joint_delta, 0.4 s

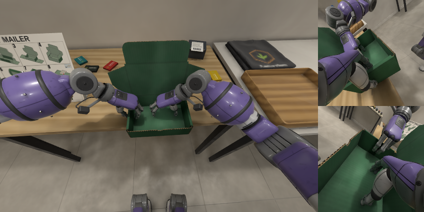R joints 66 30 -48 102 70 -74 -39, 452 -26 796, 1 1 -100, 6 100 1, 81, tips 15 -2 124, 23 95 126, 6 94 124, -10 40 65. L joints 87 57 -75 113 91 -54 -40, 425 117 827, 2 0 -100, -8 100 0, 23, tips 15 -27 124, 24 -65 125, 6 -65 125, -10 -40 57. Torso joints 392. Base. Head 0 55. Camera 169 0 1260, 58 0 -82, 0 -100 0

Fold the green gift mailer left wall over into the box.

R499498497491500500494499t500502500i500499500m500501501r500500500 L496496496486505497493501t499500500i500499500m500499500r500499516 B500500500 E501499
